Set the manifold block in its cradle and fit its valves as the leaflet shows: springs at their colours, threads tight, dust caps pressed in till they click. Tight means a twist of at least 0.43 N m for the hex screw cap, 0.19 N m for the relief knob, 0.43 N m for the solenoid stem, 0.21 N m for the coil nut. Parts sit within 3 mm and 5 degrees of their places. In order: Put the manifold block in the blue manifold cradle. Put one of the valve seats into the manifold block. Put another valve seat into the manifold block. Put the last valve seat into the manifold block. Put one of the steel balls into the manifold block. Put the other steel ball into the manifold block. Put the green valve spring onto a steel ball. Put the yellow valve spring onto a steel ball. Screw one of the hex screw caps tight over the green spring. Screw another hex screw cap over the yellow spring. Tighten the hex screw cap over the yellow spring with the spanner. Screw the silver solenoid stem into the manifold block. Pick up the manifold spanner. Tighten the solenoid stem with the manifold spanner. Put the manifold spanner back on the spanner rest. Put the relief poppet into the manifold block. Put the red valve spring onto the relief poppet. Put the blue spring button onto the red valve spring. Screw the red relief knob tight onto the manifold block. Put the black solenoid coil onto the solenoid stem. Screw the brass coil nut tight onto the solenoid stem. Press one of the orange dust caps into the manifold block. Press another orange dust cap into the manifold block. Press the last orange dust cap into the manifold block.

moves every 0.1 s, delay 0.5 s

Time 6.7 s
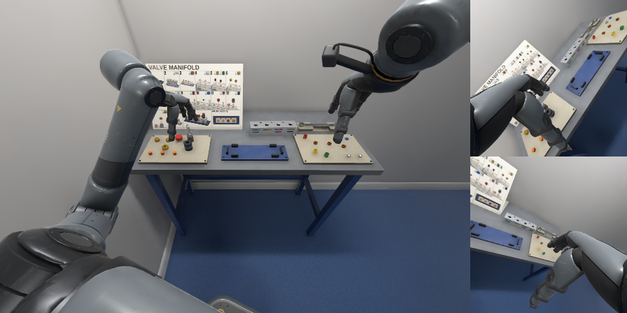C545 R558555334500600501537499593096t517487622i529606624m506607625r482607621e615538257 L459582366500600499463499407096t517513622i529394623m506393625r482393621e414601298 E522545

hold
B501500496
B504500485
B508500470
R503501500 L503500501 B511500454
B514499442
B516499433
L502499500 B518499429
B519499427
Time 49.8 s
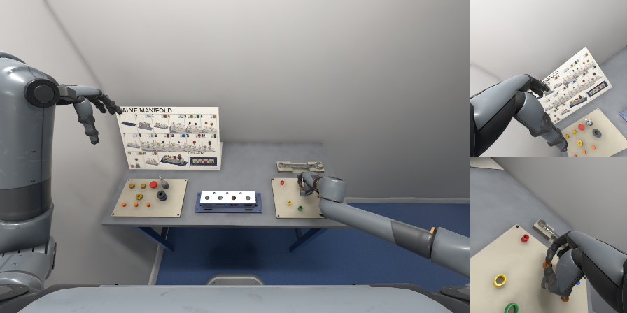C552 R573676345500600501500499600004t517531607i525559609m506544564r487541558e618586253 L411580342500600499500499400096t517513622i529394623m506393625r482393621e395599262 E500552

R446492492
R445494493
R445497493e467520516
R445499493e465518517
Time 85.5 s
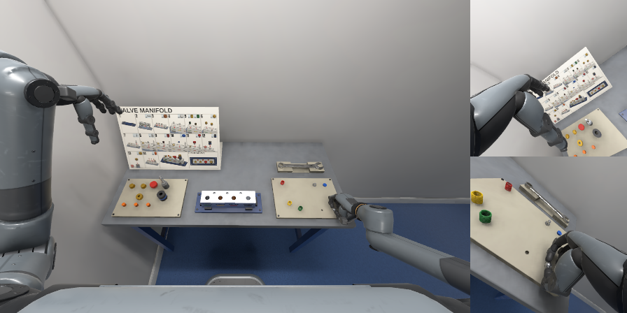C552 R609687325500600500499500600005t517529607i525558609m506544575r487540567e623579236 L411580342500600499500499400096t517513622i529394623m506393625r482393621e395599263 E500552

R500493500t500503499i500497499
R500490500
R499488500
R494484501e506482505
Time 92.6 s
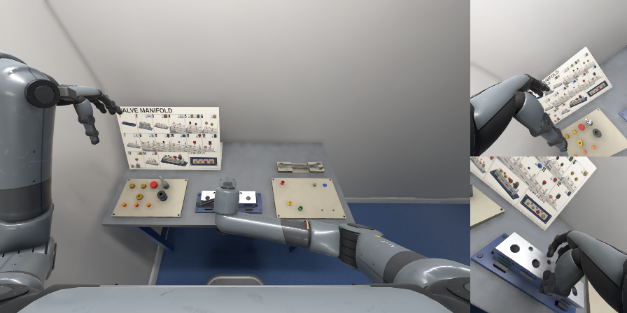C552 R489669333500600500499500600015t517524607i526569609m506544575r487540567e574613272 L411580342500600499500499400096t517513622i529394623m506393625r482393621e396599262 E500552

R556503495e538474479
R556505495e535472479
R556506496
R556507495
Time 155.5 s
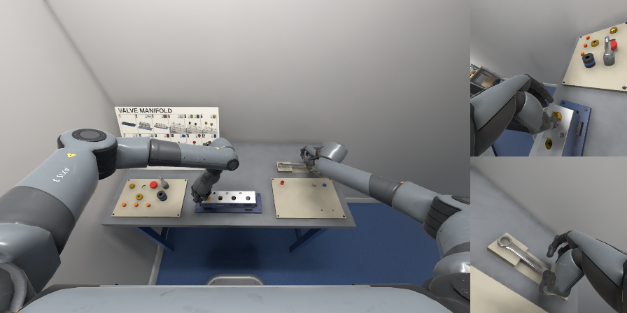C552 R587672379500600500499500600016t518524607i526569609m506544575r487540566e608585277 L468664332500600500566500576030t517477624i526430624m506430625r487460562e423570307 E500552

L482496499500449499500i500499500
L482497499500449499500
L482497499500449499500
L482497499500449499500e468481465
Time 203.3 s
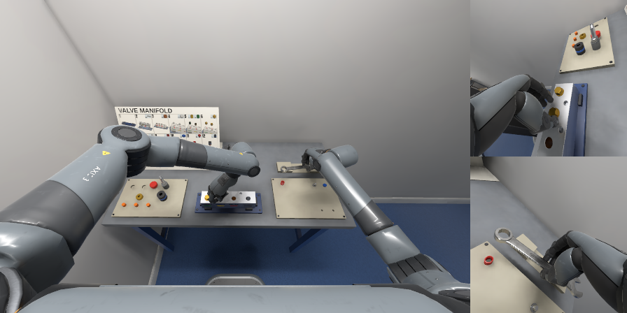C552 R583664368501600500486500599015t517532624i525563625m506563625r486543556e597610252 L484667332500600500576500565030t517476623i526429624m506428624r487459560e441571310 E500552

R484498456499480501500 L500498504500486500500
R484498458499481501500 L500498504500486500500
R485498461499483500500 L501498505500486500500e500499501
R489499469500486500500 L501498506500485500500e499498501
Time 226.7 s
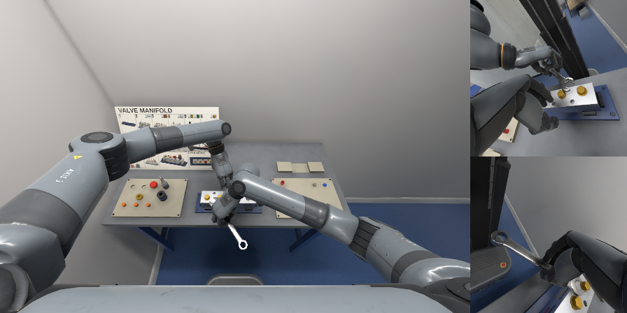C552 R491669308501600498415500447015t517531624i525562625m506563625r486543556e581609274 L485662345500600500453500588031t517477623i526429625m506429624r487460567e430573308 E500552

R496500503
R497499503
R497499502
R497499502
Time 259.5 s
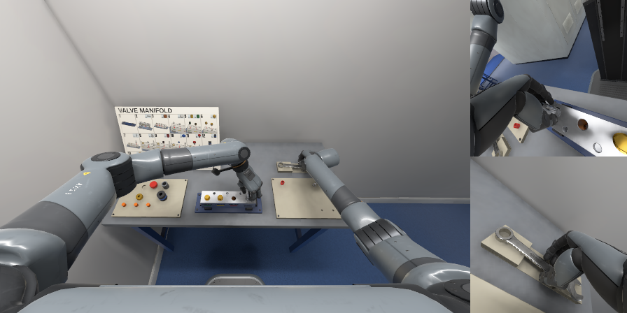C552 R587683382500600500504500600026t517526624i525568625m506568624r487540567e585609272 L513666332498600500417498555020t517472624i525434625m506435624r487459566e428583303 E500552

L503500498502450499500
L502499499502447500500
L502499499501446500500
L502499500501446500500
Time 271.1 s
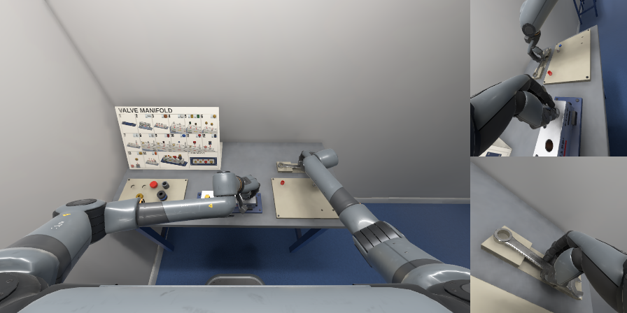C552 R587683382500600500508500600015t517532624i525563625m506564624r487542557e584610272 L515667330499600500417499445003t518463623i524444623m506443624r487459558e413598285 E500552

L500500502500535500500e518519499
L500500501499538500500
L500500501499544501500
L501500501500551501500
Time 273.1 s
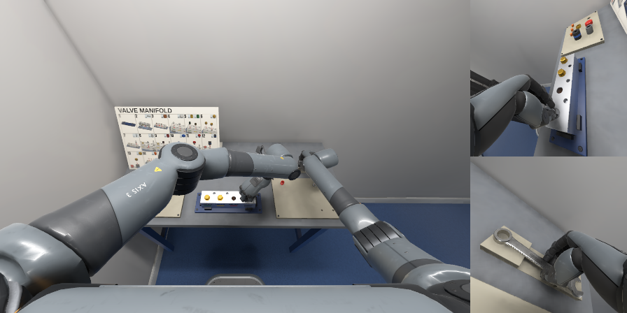C552 R587683382500600500508500600015t517531624i525563625m506564624r486543556e584610271 L514667332500600500581500559003t517463623i524444623m506443623r487458557e471577303 E500552

R499472494 Lt500502500i500498500m500498500
R499465492 Lt500502500i500497500m500497500
R498464487500497500500 L500497499t499507500i501491500m500493500r500501502
R494471476500491500500 L500488499t499509500i501490500m500492500r500501505
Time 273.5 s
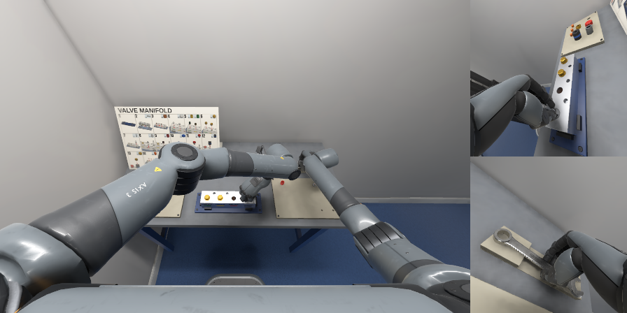C552 R587682381500600500508500600015t517532624i525563625m506564624r486543556e584610271 L514667331500600500581500559005t518464623i524444624m506442624r486458557e471577303 E500552

R489481466500486500500 L500478500i501493501m500494501r500501507
R486490462500483500500 L500472501500498500500i500496501m500496501
R485496461499482501500 L500473502500494500500r500500505
R485498461499481501500 L500484503500489500500m500499500
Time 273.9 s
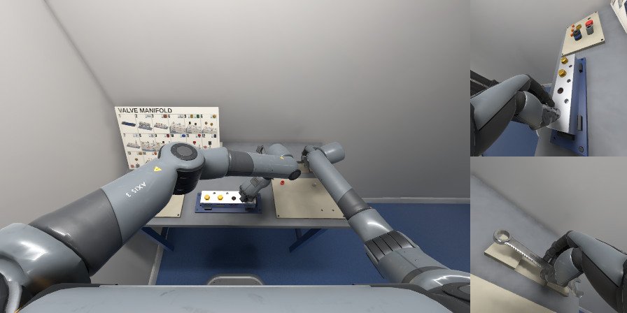C552 R587672379500600500508500600015t517532624i525563625m506564624r486543556e589610266 L514667331500600500581500559009t518467623i525442624m506440624r487458557e471577303 E500552

R485499462499481501500 L501495505500486500500r500500502
R486499462499481500500e521484475 L502500506499486500500
R486498462500482501500e521482476 L502500506500486500500
R486498461500482501500 L502500505500485500500
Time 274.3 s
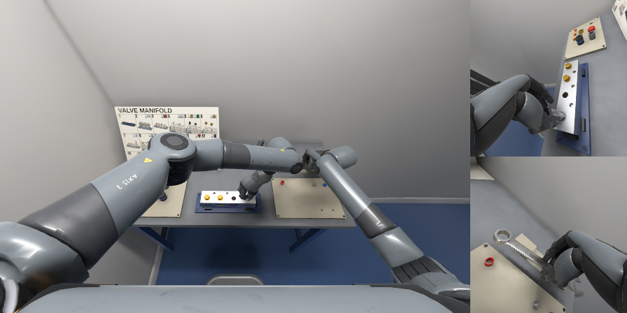C552 R582663365500600501487499599015t517532624i525563625m506564624r486543556e597609253 L514657332500600500579500561027t517475623i525431625m506431625r487459564e467573307 E500552

R485498461499481501500 L501500505500485500500
R485498462499481500500 L501500505500485500500
R486498463500482501500 L502500505500486499500
R487498464499483501500 L502499506500486499500
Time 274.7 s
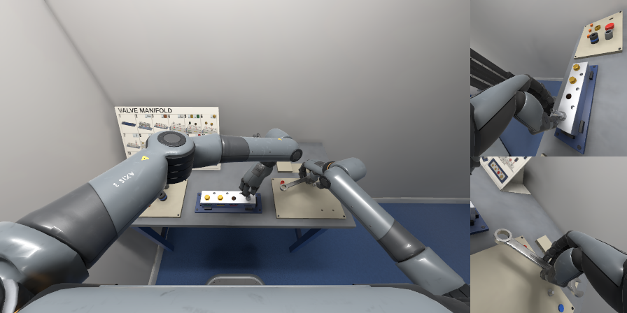C552 R577663350501600500464500593015t517532624i525563625m506564624r486543556e606604241 L515654334500600500568500574028t516476623i526431625m506431624r487459566e466572307 E500552

R489498468499485501500 L501499506500485500500
R491499475500488501500 L501500505500485500500
R494499483500492500500 L502500505500485500500
R497500492499496500500 L502500506501485500500
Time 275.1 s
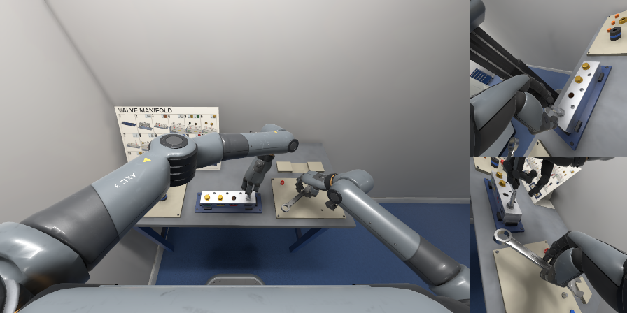C552 R570662334501600500440500580015t517532624i525563625m506564624r486543556e613596232 L515654336499600500549501587028t516476623i526431625m506431624r487459566e468573306 E500552

R498500498 L501500506500486500500
L501500506500486500500
R500499500 L502499506500485500500
Rt502513496i499491497 L502499505500485500500
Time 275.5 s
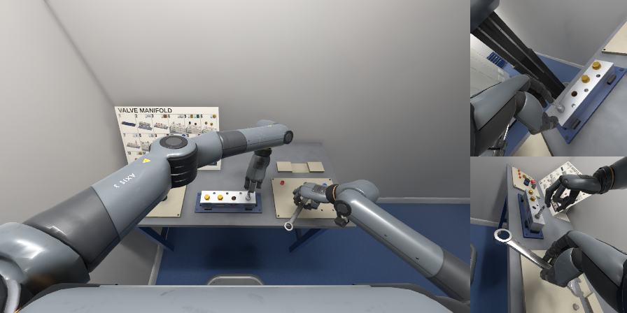C552 R565661319500600500423500564015t517532624i525563625m506564624r486543556e618589226 L516654339500600499526501596028t516476623i526431625m506431624r487459566e468573306 E500552

L501499505500486499500
L501500505500486499500
L501500506500485500500e492498503
L501500506500485500500e491497503
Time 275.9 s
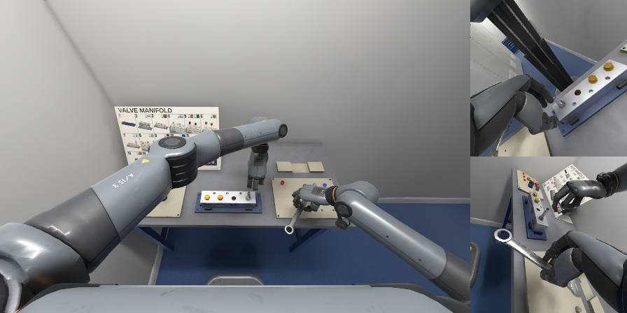C552 R565661318500600500421500562015t517532624i525563625m506564624r486543556e618587226 L517654341500600500505500600028t516476623i526431625m506431624r487459566e468574306 E500552

L502499506501486500500
L502499505500486500500
L501500504500486500500
L501500503500489499500
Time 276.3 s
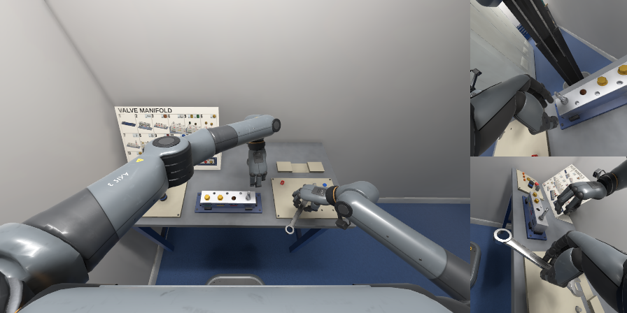C552 R565661318500600500422500562015t517531623i525563625m506564624r486543556e618587226 L518654343500600499483501598028t516476623i526431625m506431624r487459566e465574306 E500552

L501499503500492499500
hold
hold
hold
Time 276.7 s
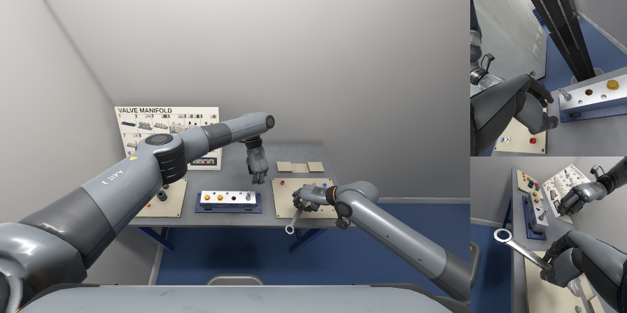C552 R565661318500600500422500562015t517531623i525563625m506564624r486543556e618587226 L519654346499600500462500592028t516476623i526431625m506431624r487459566e462574308 E500552

hold
hold
L499500500
hold
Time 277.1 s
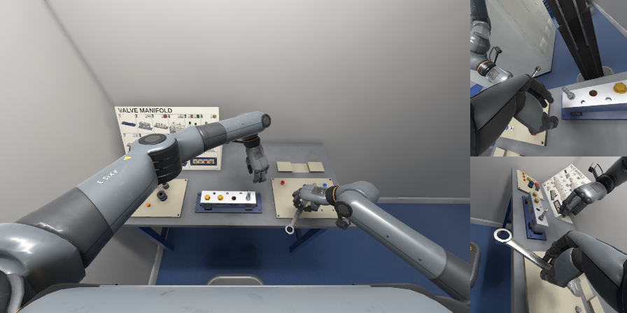C552 R565661318500600500422500562015t517531623i525563625m506564624r486543556e618587226 L519654347500600500453500588028t516476623i526431625m506431624r487459566e458574308 E500552

L498500500
hold
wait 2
R497500499500496500500t503515496i499490497m500494498
R494500497500492500500t503517494i499489496m500493497
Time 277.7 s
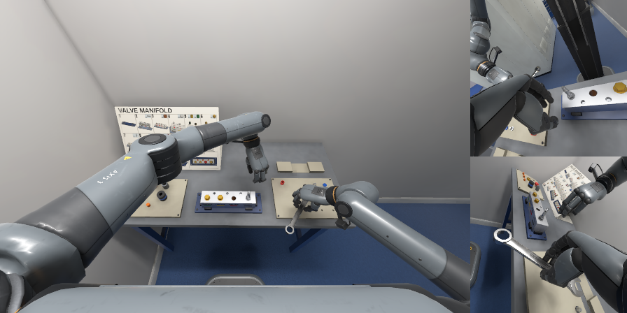C552 R565661318500600500422500562015t517531623i525563625m506564624r486543556e618587226 L519654347500600500453500588028t516476623i526431625m506431624r487459566e458574308 E500552

R491501495500488500500t503518494
R489502494500485500500
R487502494500483500500
R486502493500482500500
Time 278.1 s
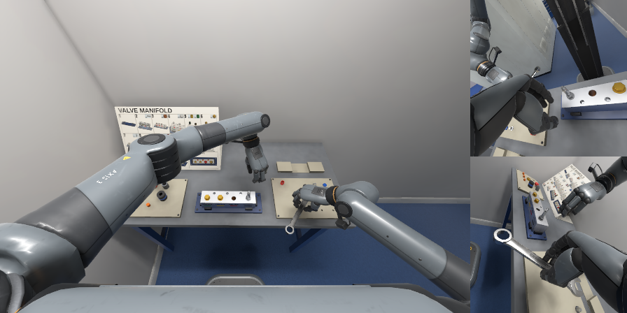C552 R565661318500600500422500562015t517531623i525563625m506564624r486543556e618587226 L519654347500600500453500588028t516476623i526431625m506431624r487459566e458574308 E500552

R486502493500482500500
R487502493500482500500
R486502492500482501500
R486502492500482501500
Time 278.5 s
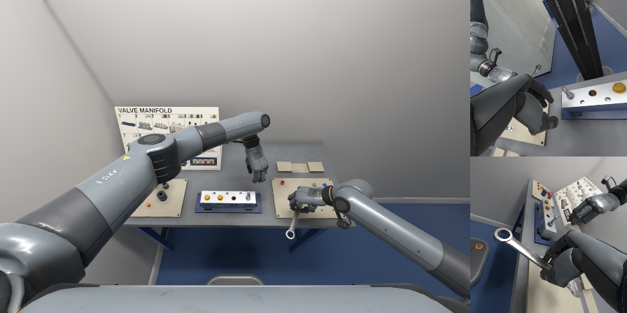C552 R561662316500600500411500545015t517532623i525563625m506563624r486543556e619586230 L519654347500600500453500588028t516476623i526431625m506431624r487459566e458574308 E500552

R486502493500482500500
R486503493500482500500
R486503493499482500500
R486502493499481500500
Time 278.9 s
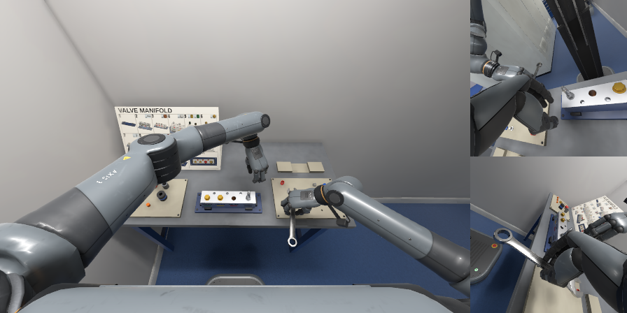C552 R555664313500600500402500519015t517532623i525563625m506563624r486543556e619587236 L519654347500600500453500588028t516476623i526431625m506431624r487459566e458574308 E500552

R486502493500481500500
R485502493500482500500
R480504493500484500500
R474506494500485500500
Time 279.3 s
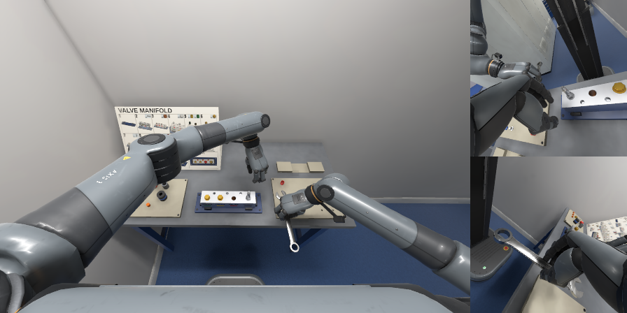C552 R549665310500600500400500492015t517532623i525563625m506563624r486543556e618589242 L519654347500600500453500588028t516476623i526431625m506431624r487459566e458574308 E500552

R474507496500490500500
R477506498500496500500
R486503499
hold
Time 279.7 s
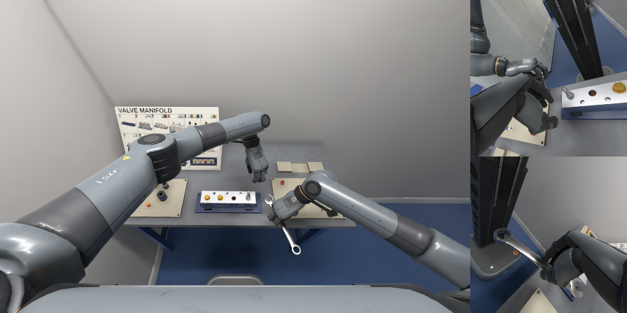C552 R542666307500600500406500465015t517532623i525562625m506563624r486543556e615592249 L519654347500600500453500588028t516476623i526431625m506431624r487459566e458574308 E500552

hold
R501500499
hold
hold
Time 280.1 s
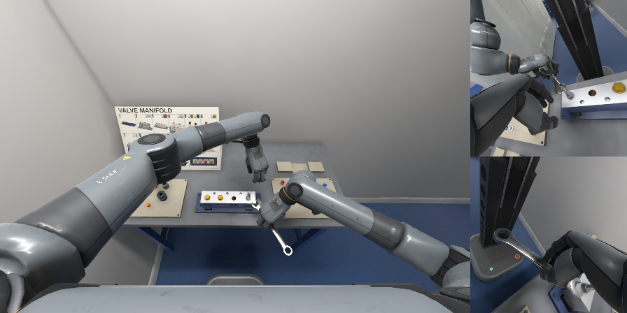C552 R532670305500600500411500454015t517532623i525563625m506563624r486543556e609598255 L519654347500600500453500588028t516476623i526431625m506431624r487459566e458574308 E500552

hold
R498500502
R496500503
R495500504500499499500
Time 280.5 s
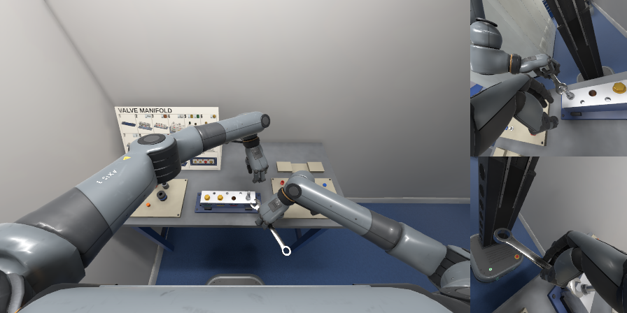C552 R532670305500600500411500454015t517532623i525563625m506563624r486543556e608598256 L519654347500600500453500588028t516476623i526431625m506431624r487459566e458574308 E500552

R496500504
R496500503500500500500
R497499502
R497499502t501518494
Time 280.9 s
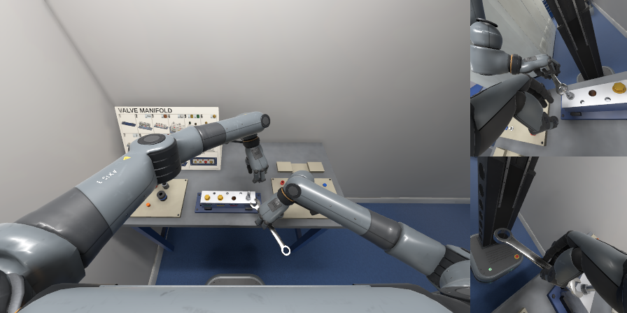C552 R532670305500600500411500454015t517532623i525563625m506563624r486543556e608598256 L519654347500600500453500588028t516476623i526431625m506431624r487459566e458574308 E500552

R497499503
R497500503
R497499503
hold
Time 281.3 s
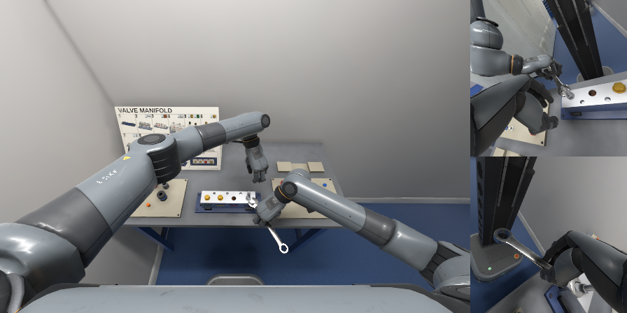C552 R530670307501600500412501453015t517532623i525563625m506563624r486543556e607599258 L519654347500600500453500588028t516476623i526431625m506431624r487459566e458574308 E500552

R499499500
hold
hold
R497500502
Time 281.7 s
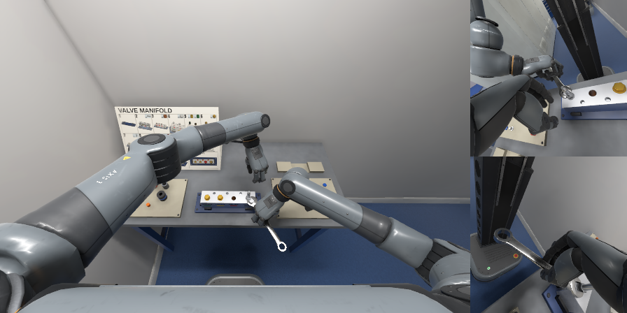C552 R528670309501600500411501454015t516532623i525563625m506563624r486543556e605600259 L519654347500600500453500588028t516476623i526431625m506431624r487459566e458574308 E500552

R495499505
R494499506
R495499506 L499501500
R496499504
R497499502500501500500 L500500500
R495500498500505500500
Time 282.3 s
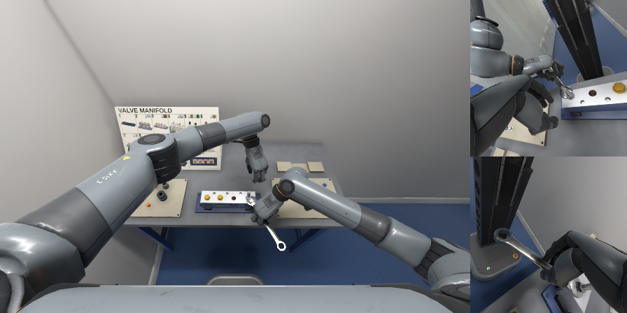C552 R528670309501600500411501454015t516532623i525563625m506563624r486543556e605600260 L519654347500600500453500588028t516476623i526431625m506431624r487459566e458574308 E500552

R492499496500510500500
R490499495500512500500
R490499496500513500500
R490499496500513500500
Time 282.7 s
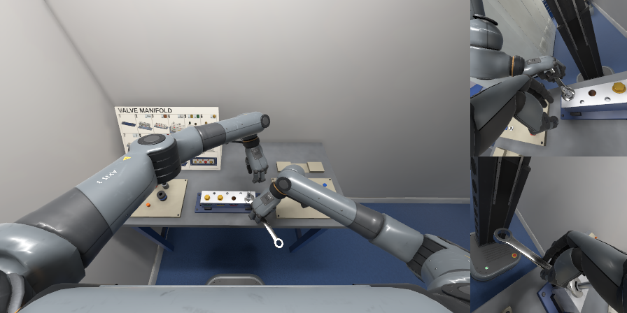C552 R526670311501600500411501454015t516532623i525563625m506563624r486543556e603601262 L519654347500600500453500588028t516476623i526431625m506431624r487459566e458574308 E500552

R489499497500513500500t503518494
R489500497500512500500
R489499498501511500500
R492499498501507500500
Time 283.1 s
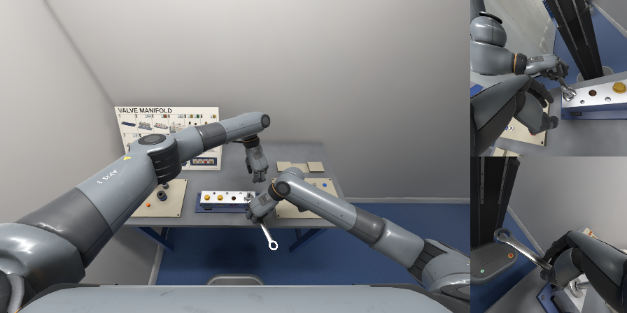C552 R523670310501600500406501465015t516532623i525562625m506563624r486543556e603602259 L519654347500600500453500588028t516476623i526431625m506431624r487459566e458574308 E500552

R495499499
hold
hold
R496499499500503501500
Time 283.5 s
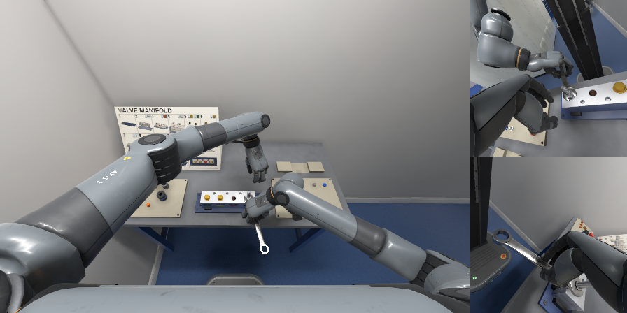C552 R519670309501600499401501484015t516531623i525562624m506563624r486543556e602605254 L519654347500600500453500588028t516476623i526431625m506431624r487459566e458574308 E500552

R494499499500505501500
R494499499500503500500
hold
R497499500
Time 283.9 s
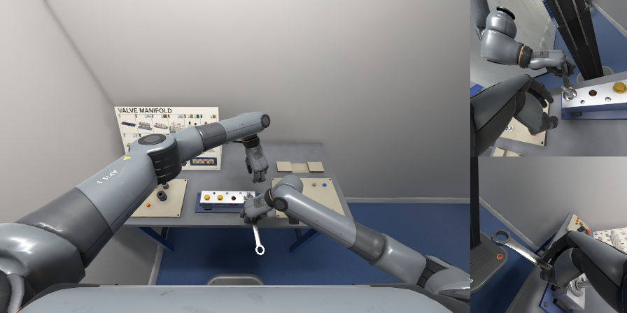C552 R517670309501600500401501490015t516531623i525561624m506563624r486543556e602605252 L519654347500600500453500588028t516476623i526431625m506431624r487459566e458574308 E500552

hold
hold
R496499500500502500500
R494499500500505500500
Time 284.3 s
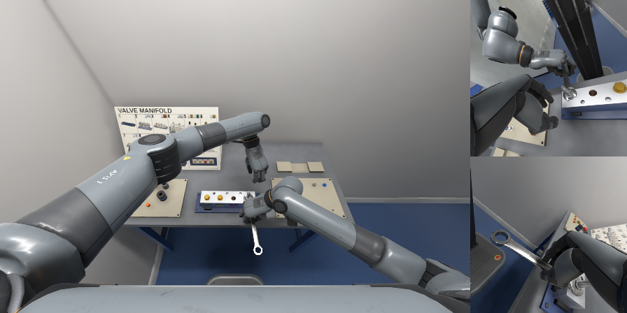C552 R516670309501600500400501495015t516530624i525561624m506563624r486543556e601606251 L519654347500600500453500588028t516476623i526431625m506431624r487459566e458574308 E500552

R494499500
hold
hold
hold
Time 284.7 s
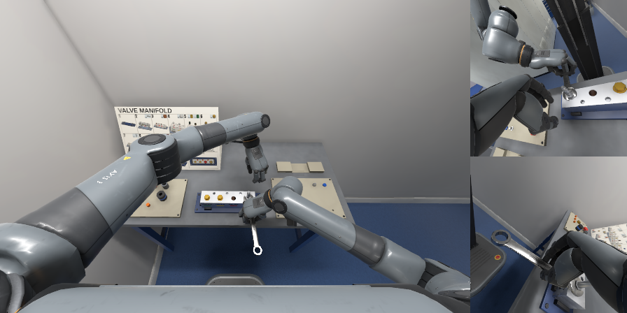C552 R516670309501600500400501495015t516530624i525561624m506562624r486543556e601606251 L519654347500600500453500588028t516476623i526431625m506431624r487459566e458574308 E500552

R500499500500496501500
R503499500500492501500
R504499500500493500500
R505499500500495500500t504520494m500495498
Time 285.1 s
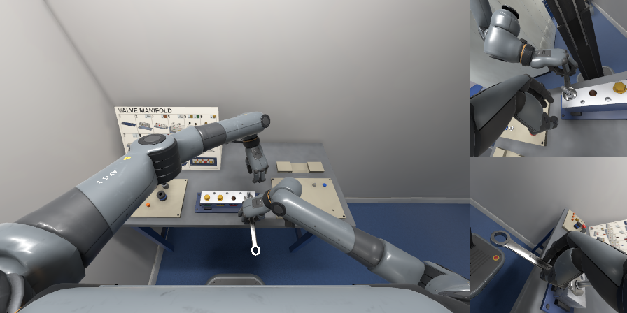C552 R515670309501600499400501499015t516530624i525561624m506562624r486543556e601607250 L519654347500600500453500588028t516476623i526431625m506431624r487459566e458574308 E500552

R504499498500497500500
R503500496
R501500496
hold
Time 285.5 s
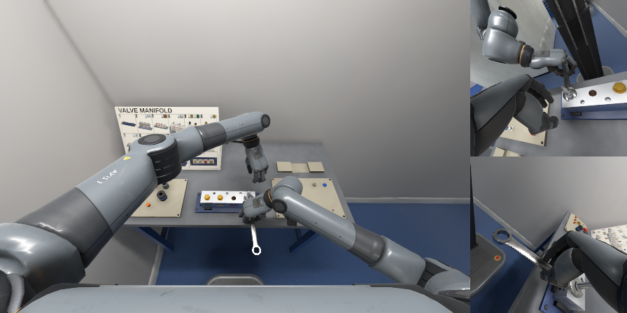C552 R516670309500600500400500492015t516531623i525562624m506562624r486543556e602606251 L519654347500600500453500588028t516476623i526431625m506431624r487459566e458574308 E500552

hold
hold
R502499497 L494494499500494500500t500505500i501494500m500495500
R503499492 L486489497500487500500
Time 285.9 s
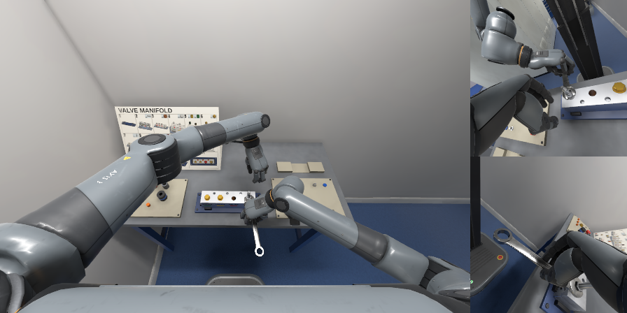C552 R518670308500600499401500489015t517532623i525562625m506563624r486543556e603605252 L519654347500600500453500588028t516476623i526431625m506431624r487459566e458574308 E500552

R503499489 L471491495500476500500i500496500e432496502
R503499487 L459496493500466500500e419495494
R504499487 L451500490500458499500e411493482
R505499486 L448500489500453499500e414490471
R511495491 L447500489499452499500e423483464
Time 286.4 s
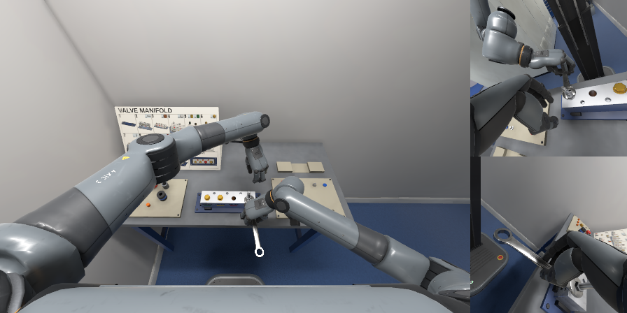C552 R518670307500600499401500489015t517532623i525562625m506563624r486543556e603605251 L518653347500600500450500587031t516477623i526430625m506429624r487459566e454574309 E500552

R518489497 L448500490500453500500
R526485501500501500500 L450501490500455500500
R531483504500503500500t502518494 L454500490500457499500
R531486509500508500500e514483488 L456500490499458498500
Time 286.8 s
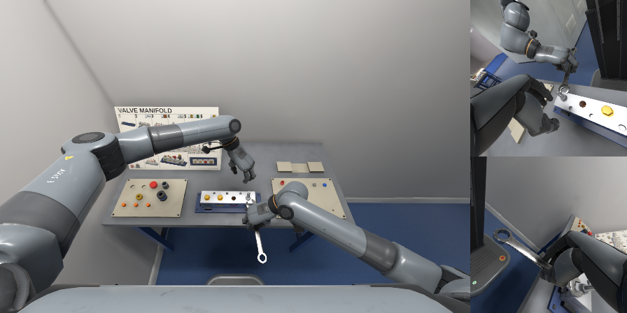C552 R520670302501600500401500489015t517532623i525563625m506563624r486543556e606603247 L503651344499600501416499555038t516481623i526426625m506426625r487459566e422572306 E500552

R528492514500512499500 L456500490500459499500
R526497517499515499500 L454500491500457500500
R526499520500517500500 L450501492500454500500
R527499520500518500500 L447501493501453500500
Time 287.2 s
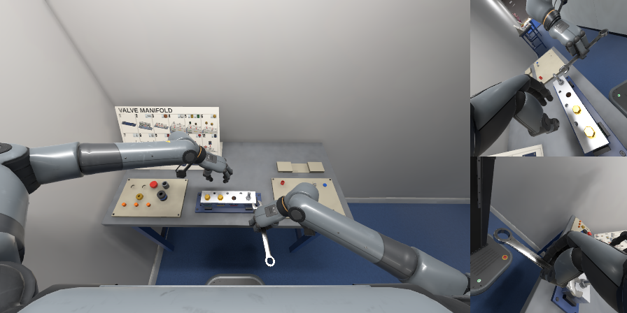C552 R527666300501600500401501490015t517532623i525563625m506563624r486543556e612598244 L480651341499600501401499487038t516481623i526426625m506426625r487459566e394564290 E500552

R527499520500518499500 L446502493501452501500
R527499521500518499500 L446503495500453501500
R527499521501518500500 L446505501500456501500
R527499521500519500500 L448509510500462501500
